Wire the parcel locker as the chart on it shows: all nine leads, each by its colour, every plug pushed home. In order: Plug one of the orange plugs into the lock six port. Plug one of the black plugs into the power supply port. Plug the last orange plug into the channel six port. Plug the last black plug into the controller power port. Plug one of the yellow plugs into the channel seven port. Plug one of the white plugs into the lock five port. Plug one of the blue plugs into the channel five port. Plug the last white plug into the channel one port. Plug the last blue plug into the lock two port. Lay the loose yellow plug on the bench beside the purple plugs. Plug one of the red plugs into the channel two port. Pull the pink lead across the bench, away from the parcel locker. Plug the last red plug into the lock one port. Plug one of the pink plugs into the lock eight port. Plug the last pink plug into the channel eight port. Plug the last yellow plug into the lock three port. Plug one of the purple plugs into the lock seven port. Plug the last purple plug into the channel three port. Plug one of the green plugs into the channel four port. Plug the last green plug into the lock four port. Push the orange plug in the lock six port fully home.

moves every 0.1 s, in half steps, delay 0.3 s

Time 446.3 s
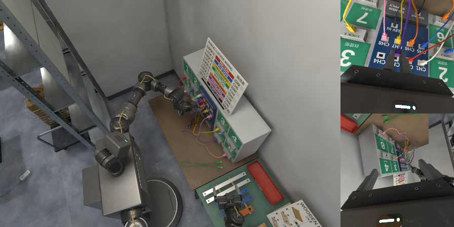C560 R549815308496557582400500495110e518771198 L525833446561574528458500591015e436773468

L501500502
L505500503499500498500
L514500507499498498500
L516500510
L519500510499498498500
L522500510
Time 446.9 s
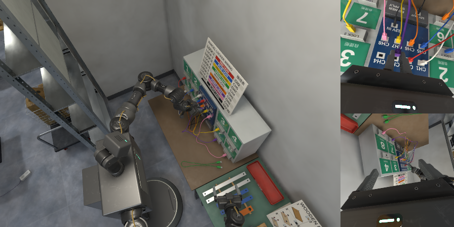C560 R549815308496557582400500495110e518771198 L525833446561574528458500591015e436774468

L519500507e510494499
L515498505
L510498505
L505498503
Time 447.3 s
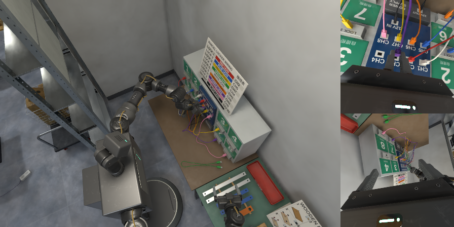C560 R549815308496557582400500495110e518771198 L529834448561574528457501590015e437774467

L503500503
hold
hold
hold
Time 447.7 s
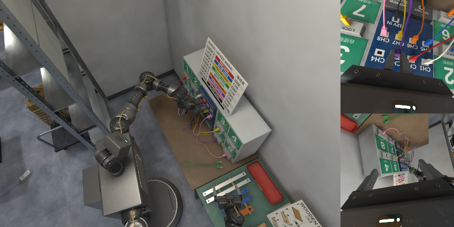C560 R549815308496557582400500495110e518772198 L531834449562574528457501590015e439773467

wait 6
L501498502
L504498502
L505498503
L505500503
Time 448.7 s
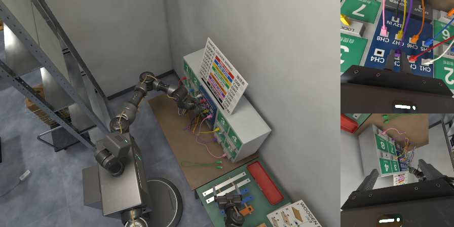C560 R549815308496557582400500495110e518772198 L531834449562574528457501590015e439773467

L505500503
L505500503
L507500502
L508500503
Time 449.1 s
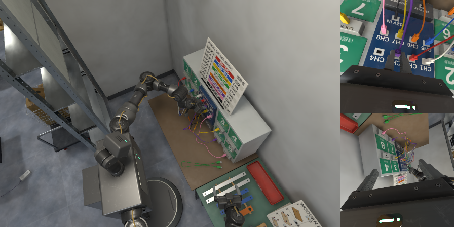C560 R549815308496557582400500495110e518772198 L532833450562573528457501590015e439773467

L511500504
L511500504
L510500505500500500500
L511500504
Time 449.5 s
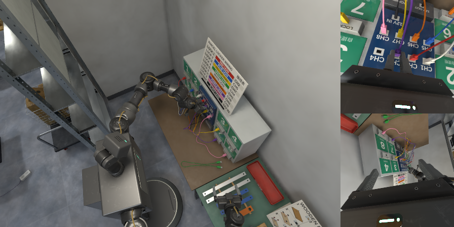C560 R549815308496557582400500495110e519772198 L533833450561574528457501590015e440773467

L512500505
L514500507
L517500507
L518498508
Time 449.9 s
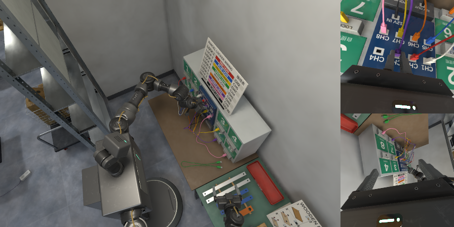C560 R549815308496557582400500495110e519772198 L534833451561574528457501590015e440773466

L518498508
hold
hold
hold
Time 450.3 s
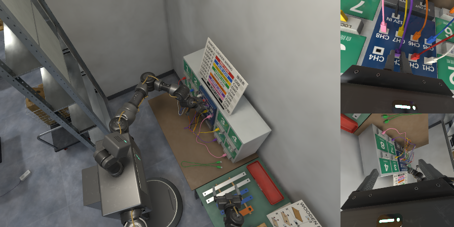C560 R549815308496557582400500495110e519772198 L535833451561574528457501590015e441773466

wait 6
L510498505
L505498503
L503498500
L499498498
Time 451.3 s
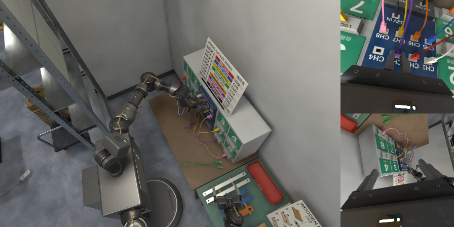C560 R549814308496557582400500495110e519772198 L535833451560575528457501590015e441773466

L496498498
L493498495
hold
L493498495
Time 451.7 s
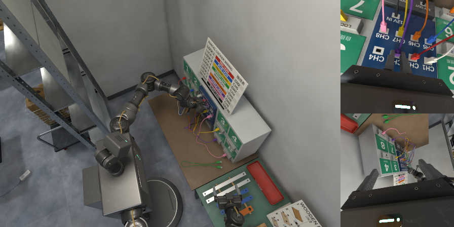C560 R549815308496557582400500495110e518772198 L535833451561574528457501590015e441773466

hold
hold
hold
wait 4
L492498497500500500514
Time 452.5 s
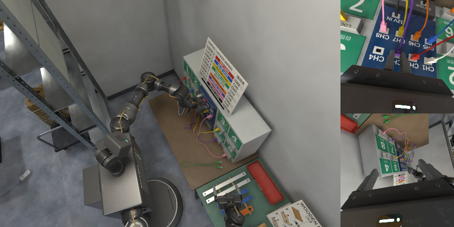C560 R550815308496557582400500495110e518772198 L535833451562573529457501590015e440774466

L492498497500500500513
hold
hold
hold
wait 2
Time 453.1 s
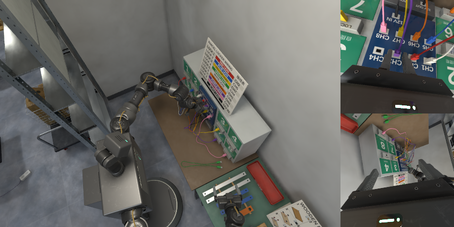C560 R549815308496557582400500495110e519772198 L534833451562573529457501590028e440774466

hold
L495494497
L488488492
L482478489500502500500
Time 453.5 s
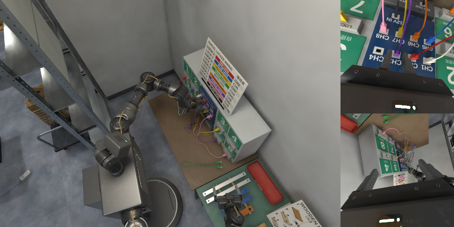C560 R549815308496557582400500495110e519772198 L534833451562573529457501590028e440774466

L476474484500504500500
L473478473502508499500
L472490456503514497503
L476506433503524495500
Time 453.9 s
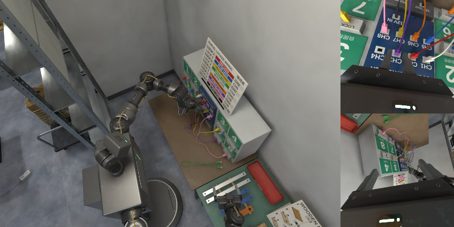C560 R549815308496557582400500495110e518772198 L532832450562573528457501590028e439773467

L480520419502532493494
L485530410503536492500
L489536409503536492500e483532499
L495546409502528493500
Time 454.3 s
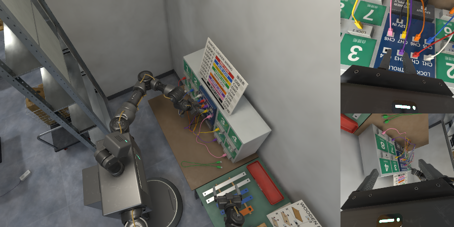C560 R549815308496557582400500495110e518772198 L527829441566572524466500594031e436772468

L503554412502518496500
L509566413
L514572413498502501500
L514576413e560564456
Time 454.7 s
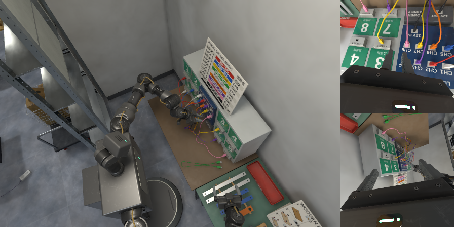C560 R549815308496557582400500495110e518771198 L525836424573568510487500599024e433778468

L514574413500500503500
L514572416
L517570413
L517572416498500501500
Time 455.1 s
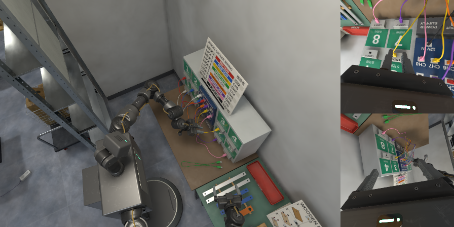C560 R549815308496557582400500495110e519771198 L526847410573568507490500600024e443791461

L520572419498500501500e545550439
L525576428500500503500
L533578437500498503500
L540584446500496506500e545542426
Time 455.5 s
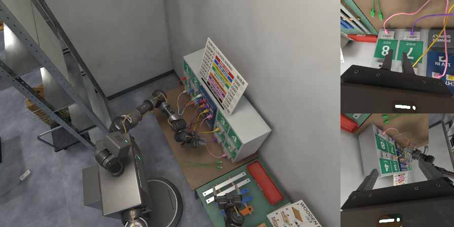C560 R549815308496557582400500495110e519772198 L530861393572569507490499600024e453804450

L543586452498494507500
L543582457498494507500
L537578460500494506500e530534425
L535568467498494504500
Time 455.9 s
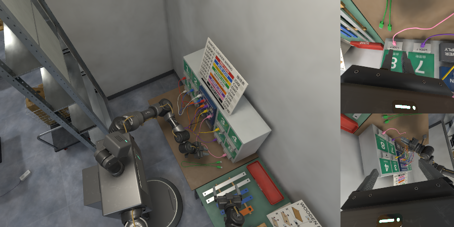C560 R549815308496557582400500495110e519771198 L536879378570571508489499599024e462812437

L534556475500496503500
L530548489500498503500
L530540498
L527534506
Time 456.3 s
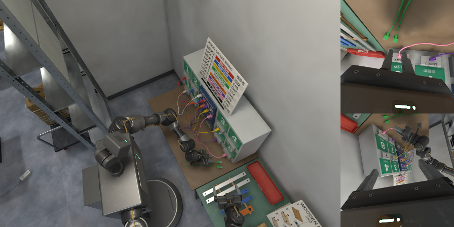C560 R549815308496557582400500495110e519771198 L544894370567574511485500599024e468819422

L521526506
L514518507
L508510501
hold
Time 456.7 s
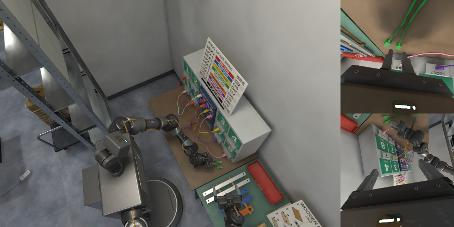C560 R549815308496557582400500495110e518771198 L550902369566574511484499599024e470822414

L500502500
L498500501500498500500
hold
L500500500
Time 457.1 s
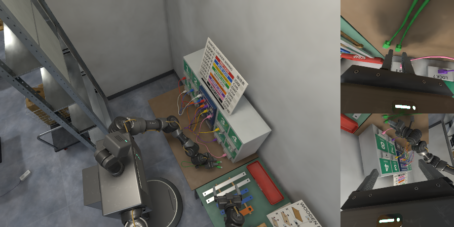C560 R549815308496557582400500495110e518771198 L552905370566574511484499599024e471823412

hold
hold
hold
hold
hold
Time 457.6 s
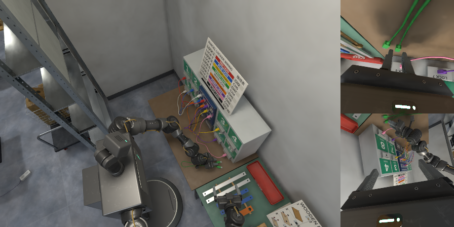C560 R549815308496557582400500495110e518771198 L552905370566574512483499599024e471823411

L504502502
L507508502e508496493
L513516502500502500500
L517522504
L517522504499502498500
L514518504
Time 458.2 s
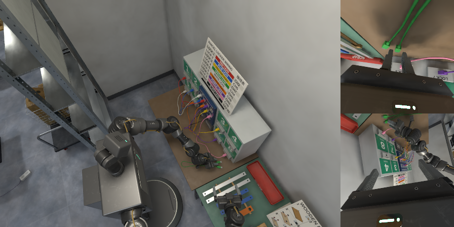C560 R549815308496557582400500495110e518771198 L553906370566574512483499599024e471823411

L508512503
L506506500
hold
hold
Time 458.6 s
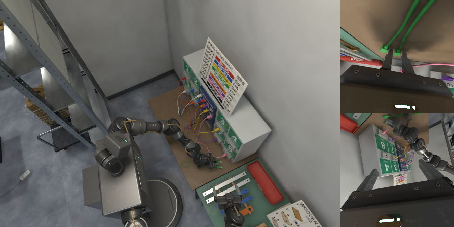C560 R549815308496557582400500495110e518771198 L556910371566574511484500599024e472824407

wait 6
L500500500500500500476
hold
hold
hold
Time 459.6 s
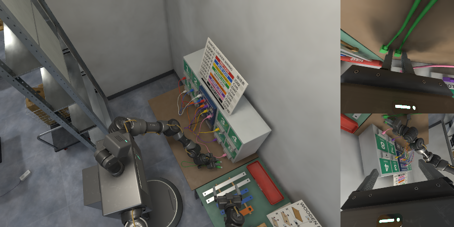C560 R549815308496557582400500495110e518771198 L556911371566574511484500599024e473824406

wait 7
L494494500
L489486499
L480474499
L475462495
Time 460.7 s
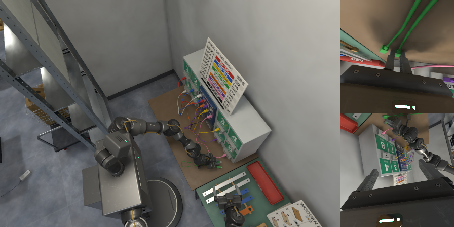C560 R549815308496557582400500495110e518771198 L556911371566574511484500599015e473824406

L468448496500502500500e491480548
L463434495502502499500
L459424504502504496500
L457422514
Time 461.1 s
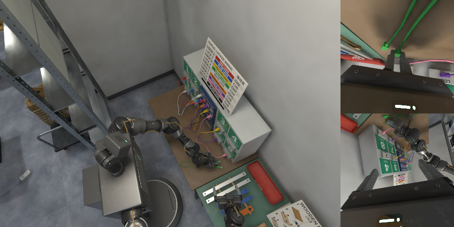C560 R549815308496557582400500495110e518771198 L553906370566574511484500599015e471823411

L454424530500506494500e477466576
L453426541500506494500
L453426549500508494500
L451428551500508494500e461454580
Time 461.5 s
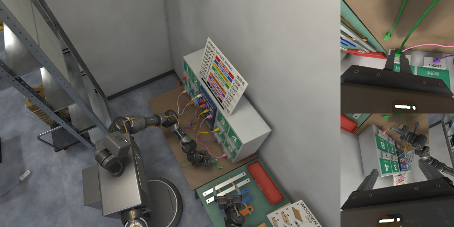C560 R549815308496557582400500495110e518771198 L546894370568573510486500599015e468818423

L453426552500506494500
L455426552500506494500
L466424559502502496500e455452564
L473430566502498499500
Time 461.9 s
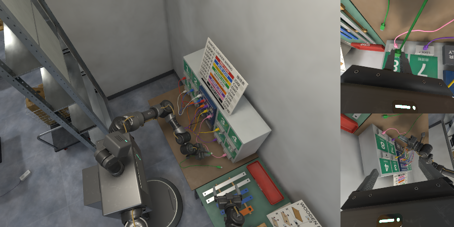C560 R549815308496557582400500495110e519771198 L536878379571570506491500600015e462810438

L482430574502494499500
L485434577500492500500e464448547
L488432580499492498500
L488432580500492500500
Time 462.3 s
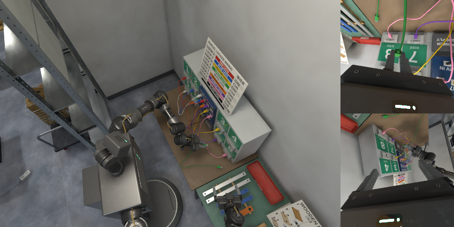C560 R549815308496557582400500495110e518771198 L529864390573568506493499600015e453801451

L486434578502492499500e468438539
L486436576502492499500
L495444573500486503500
L505450570498482504500
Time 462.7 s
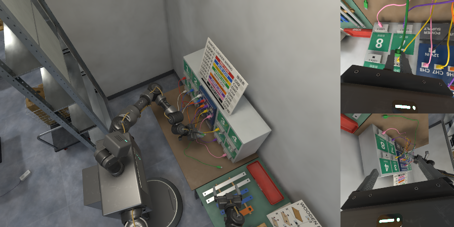C560 R549815308496557582400500495110e518771198 L526851405573568509488500599015e445791460

L517462565498476507500
L522476558498474510500
L522484550498474510500
L518486542497476508500
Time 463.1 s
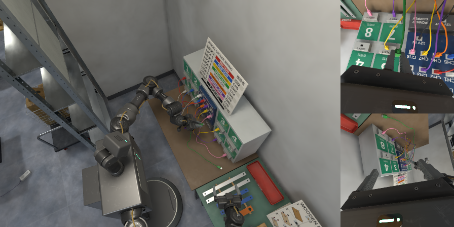C560 R549815308496557582400500495110e518771198 L524839419572568514480500598015e441780465

L515488535498480507500
L511488528498486504500
L509492519500490503500
L505496512
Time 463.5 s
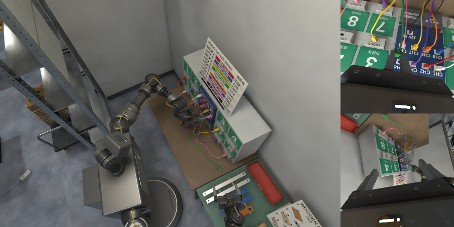C560 R549815308496557582400500495110e518771198 L528836429566572523466500594015e447774463

L502498506
hold
L500500500
L500500500
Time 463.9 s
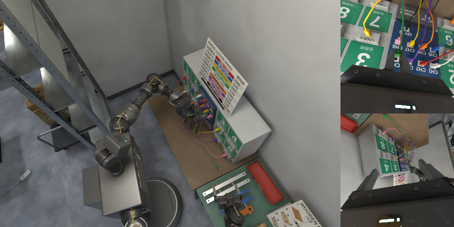C560 R549815308496557582400500495110e518771198 L530834434561574529458500591015e450772462

hold
hold
hold
hold
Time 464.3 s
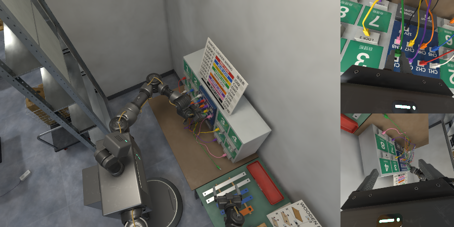C560 R549815308496557582400500495110e518771198 L530834434561574529458500591015e450772462

hold
hold
hold
hold
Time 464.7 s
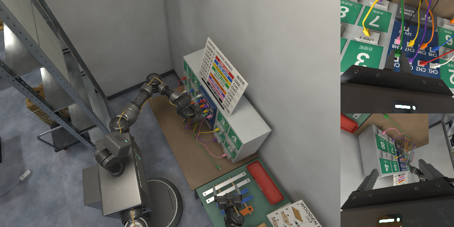C560 R549815308496557582400500495110e518771198 L530834434561574529458500591015e450772462

hold
hold
L504498502e503492497
L507498505
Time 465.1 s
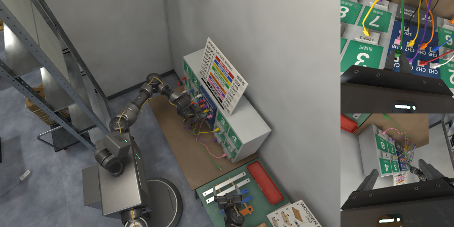C560 R549815308496557582400500495110e518771198 L530834434561574529458500591015e450772462

L512498508
L518498511
L522498513
L522500513
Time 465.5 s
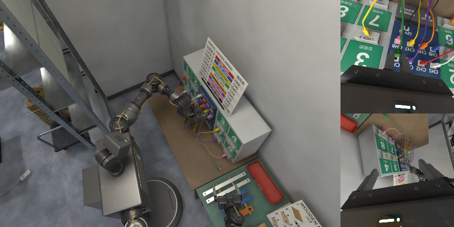C560 R549815308496557582400500495110e518771198 L531834434561574529458500591015e450771462

L519500510
L515500508
L512500505
L508500503
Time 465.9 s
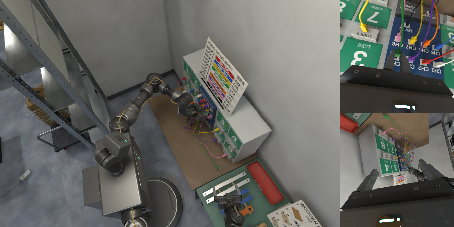C560 R549815308496557582400500495110e518771198 L534834436561574529458500591015e451772462

hold
hold
hold
L500498500500498500500
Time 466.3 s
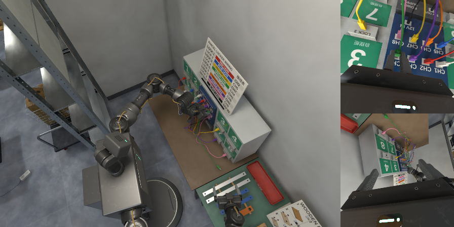C560 R549815308496557582400500495110e518771198 L537834438561574529458500591015e451772461

hold
hold
hold
hold
hold
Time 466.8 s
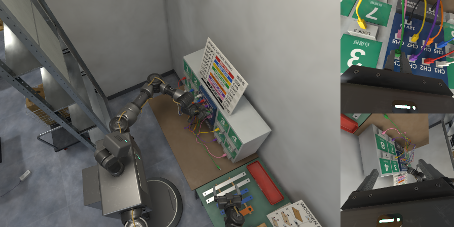C560 R549815308496557582400500495110e518771198 L538833438561574529457500590015e452772461

hold
L500500500499502498500
L503500500
L504500502
L505500503
L505500503
L508498503
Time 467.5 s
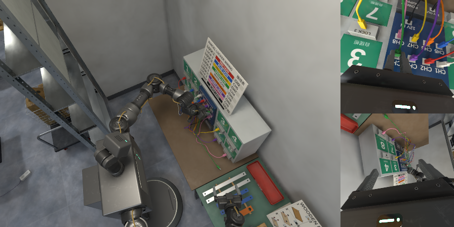C560 R549815308496557582400500495110e518771198 L538834438562574528458501591015e451772462

L508498503
L511498504
L511498504
L510498505
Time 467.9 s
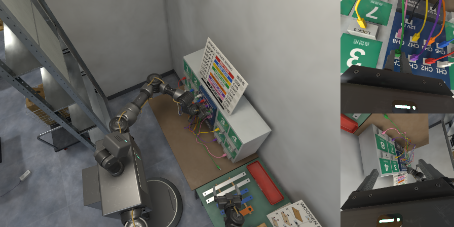C560 R549815308496557582400500495110e519771198 L539834439561574528458501591015e451772461

L511500506
L514500507
L515500508
L518500508
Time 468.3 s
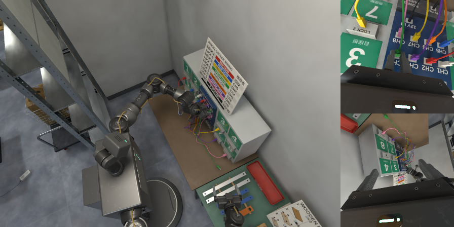C560 R549815308496557582400500495110e519771198 L539834439561574528458501591015e452772461

L518500508
L514500507
hold
hold
